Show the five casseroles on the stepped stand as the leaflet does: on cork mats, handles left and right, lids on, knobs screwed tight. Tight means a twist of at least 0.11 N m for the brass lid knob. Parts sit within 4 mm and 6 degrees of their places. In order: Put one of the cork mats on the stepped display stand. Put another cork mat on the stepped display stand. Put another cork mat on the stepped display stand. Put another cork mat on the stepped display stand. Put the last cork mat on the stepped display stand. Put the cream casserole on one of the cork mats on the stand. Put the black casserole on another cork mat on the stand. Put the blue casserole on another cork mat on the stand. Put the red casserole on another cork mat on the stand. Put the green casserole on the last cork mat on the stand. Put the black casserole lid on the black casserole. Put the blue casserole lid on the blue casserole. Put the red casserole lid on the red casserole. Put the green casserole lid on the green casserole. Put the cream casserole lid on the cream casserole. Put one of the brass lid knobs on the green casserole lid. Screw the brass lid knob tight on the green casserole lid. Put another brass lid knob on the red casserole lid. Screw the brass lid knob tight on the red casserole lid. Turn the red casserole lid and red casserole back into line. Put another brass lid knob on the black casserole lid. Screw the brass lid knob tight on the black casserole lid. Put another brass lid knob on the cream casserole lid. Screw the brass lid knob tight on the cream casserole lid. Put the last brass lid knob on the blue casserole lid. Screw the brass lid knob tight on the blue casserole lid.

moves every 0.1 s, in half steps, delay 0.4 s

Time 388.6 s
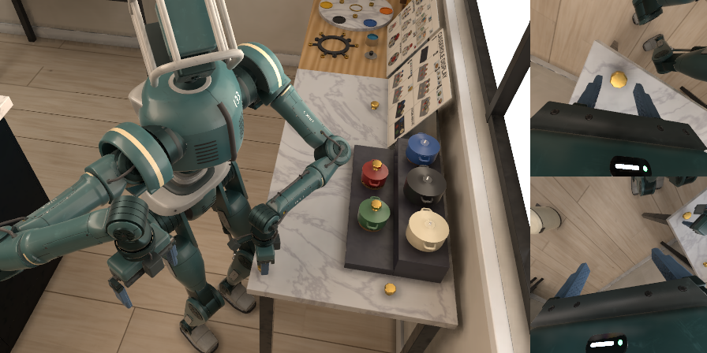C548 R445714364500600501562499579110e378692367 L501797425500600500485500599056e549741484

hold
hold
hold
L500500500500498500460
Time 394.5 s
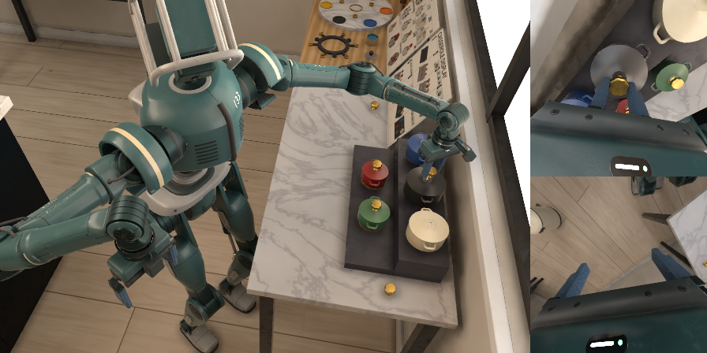C548 R445714364500600501562499579110e378692367 L624758482500600501408500461031e570712534

L498504500
L498502502
L498502502
L500502500
L500502500
hold
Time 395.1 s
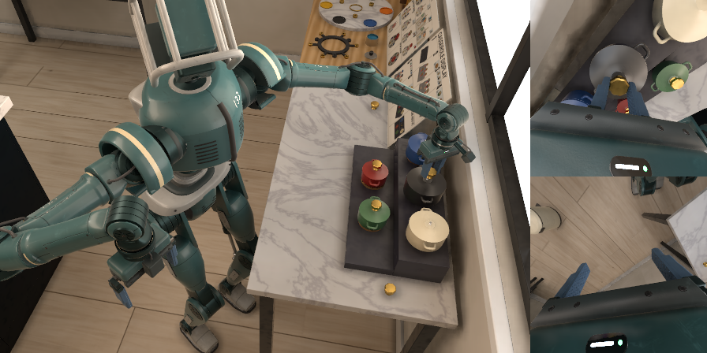C548 R445714364500600501562499579110e378692367 L623758482500600501408500461031e570712534

hold
L500500500
hold
hold
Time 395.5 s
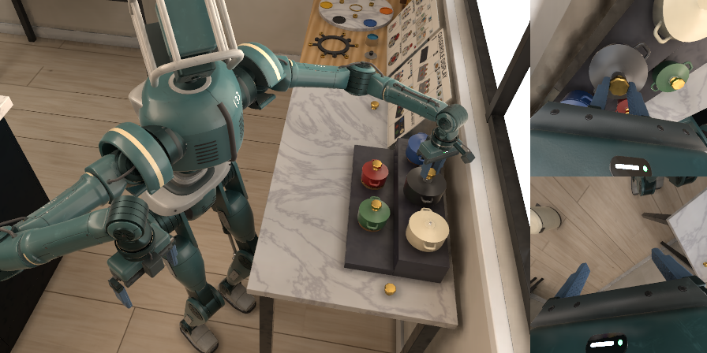C548 R445714364500600501562499579110e378692367 L623759482500600501408500461031e570713534

L500500500
L500502502
L500504502
L500504502
L500504500
hold
L502504500
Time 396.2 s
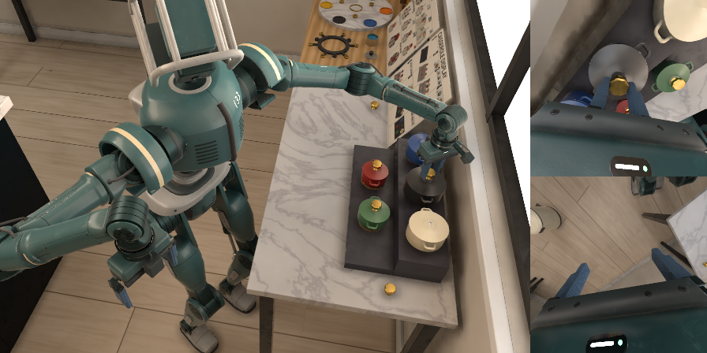C548 R445714364500600501562499579110e378692367 L623760482500600501408500461031e569713534

L502504500
L500504500
hold
L498502500
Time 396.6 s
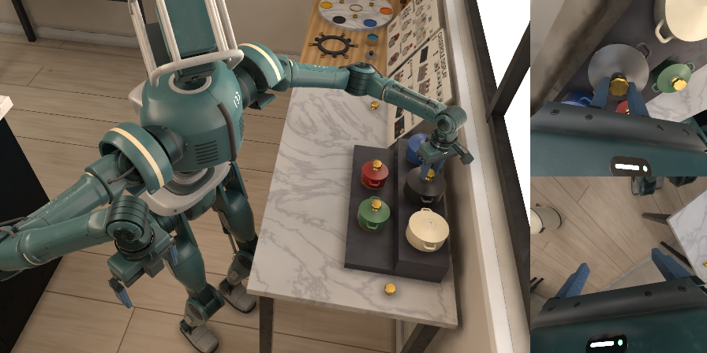C548 R445714364500600501562499579110e378692367 L623760483500600501408500461031e569713534

L498504500
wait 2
L498504500500512500500
L500504500500528500500
L500504500500558500500
